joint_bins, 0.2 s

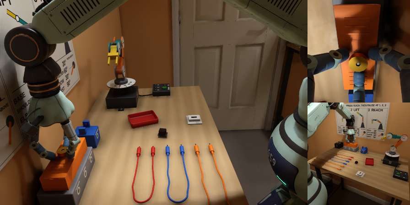R joints -5 44 66 -1 62 37, 608 56 102, -1 0 -100, 85 -52 -1, 33, tips 0 -24 146, 22 12 146, -21 13 146. Torso joints 265. Base. Camera 371 509 433, 3 -90 -43, -100 0 -6

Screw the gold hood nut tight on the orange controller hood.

128 128 128 128 128 107 62 128 127 129 128 128 128 128 128 128 128 128 128 128
